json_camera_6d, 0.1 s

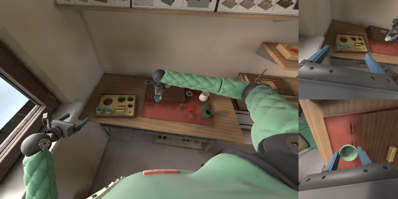R 65 -17 909, 0 61 79, 2 -79 61, 55. L -395 101 654, 19 -36 91, 98 17 -13, 110. Base. Head -13 52. Camera 866, 0 -61 -79
{"right": {"position": [0.065, -0.017, 0.909], "rotation": [-1.000, -0.016, 0.010, 0.019, -0.792, 0.610], "gripper": 0.055}, "left": {"position": [-0.395, 0.101, 0.654], "rotation": [0.112, -0.917, -0.383, 0.975, 0.175, -0.134], "gripper": 0.110}, "base": [0.000, 0.000, 0.000], "head": [-0.226, 0.909]}

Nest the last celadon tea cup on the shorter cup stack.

{"right": {"position": [0.018, -0.013, 0.906], "rotation": [-1.000, -0.016, 0.009, 0.018, -0.792, 0.610], "gripper": 0.051}, "left": {"position": [-0.395, 0.101, 0.654], "rotation": [0.111, -0.917, -0.384, 0.975, 0.175, -0.135], "gripper": 0.110}, "base": [0.000, 0.000, 0.000], "head": [-0.224, 0.908]}
